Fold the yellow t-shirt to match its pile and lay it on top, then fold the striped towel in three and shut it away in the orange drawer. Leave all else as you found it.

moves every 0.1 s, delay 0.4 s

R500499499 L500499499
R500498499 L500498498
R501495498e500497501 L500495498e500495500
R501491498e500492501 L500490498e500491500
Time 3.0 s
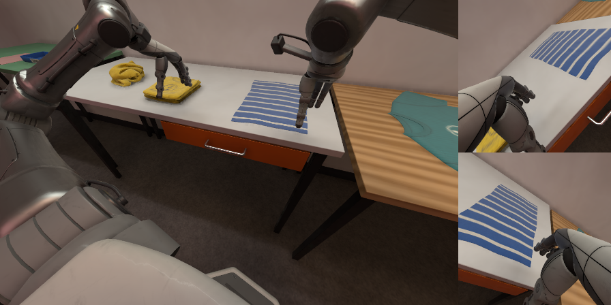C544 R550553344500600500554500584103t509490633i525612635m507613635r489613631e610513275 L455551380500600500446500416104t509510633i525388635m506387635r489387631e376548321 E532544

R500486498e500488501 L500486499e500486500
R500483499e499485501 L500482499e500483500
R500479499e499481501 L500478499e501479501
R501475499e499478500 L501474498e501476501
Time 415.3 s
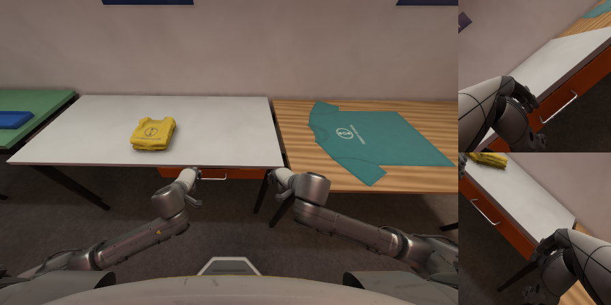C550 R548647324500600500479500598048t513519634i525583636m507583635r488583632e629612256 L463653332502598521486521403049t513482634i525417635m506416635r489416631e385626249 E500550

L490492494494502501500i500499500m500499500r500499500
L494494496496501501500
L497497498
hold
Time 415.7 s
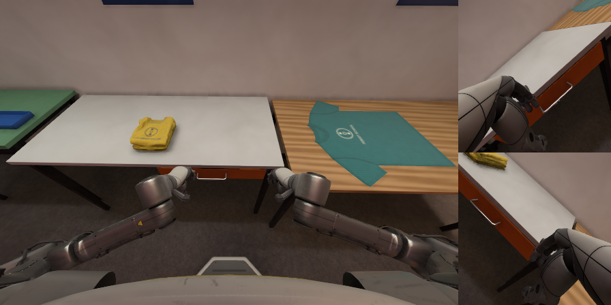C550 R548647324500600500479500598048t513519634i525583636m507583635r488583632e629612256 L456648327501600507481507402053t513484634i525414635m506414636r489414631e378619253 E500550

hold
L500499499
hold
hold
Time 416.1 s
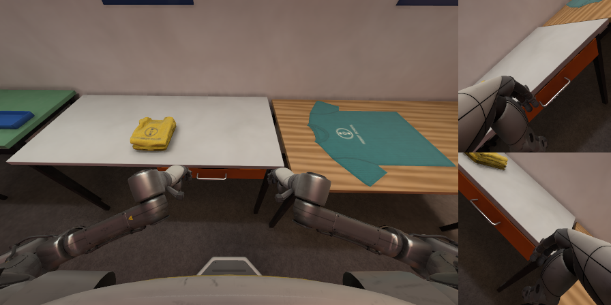C550 R548647324500600500479500598048t513519634i525583636m507583635r488583632e629612256 L453645326500600500479500402055t513485634i525414635m507413636r489413631e375616255 E500550

hold
hold
hold
hold
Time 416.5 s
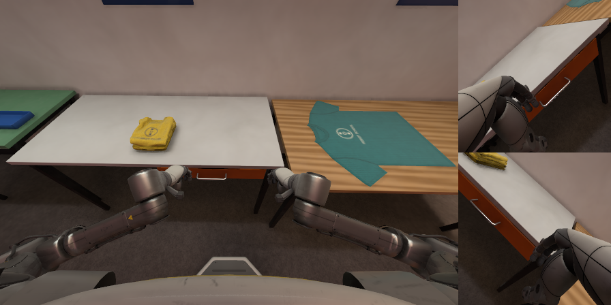C550 R548647324500600500479500598048t513519634i525583636m507583635r488583632e629612256 L453645326500600500479500402055t513485634i525414635m507413636r489413631e374616255 E500550

hold
hold
hold
hold
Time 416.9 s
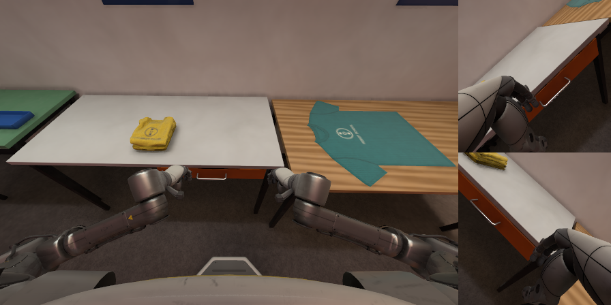C550 R548647324500600500479500598048t513519634i525583636m507583635r488583632e629612256 L453645326500600500479500402055t513485634i525414635m507413636r489413631e374616255 E500550

done
